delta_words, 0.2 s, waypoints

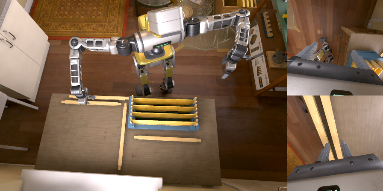R -464 1218 391, -1 100 0, -6 0 -100, 36. L 478 1043 536, 0 100 0, -22 0 -98, 110. Base. Camera 1293, -4 94 33, 100 5 0

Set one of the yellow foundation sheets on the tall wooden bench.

R right 3 up 52 near 2 tipaway 0 L right 0 B500500500
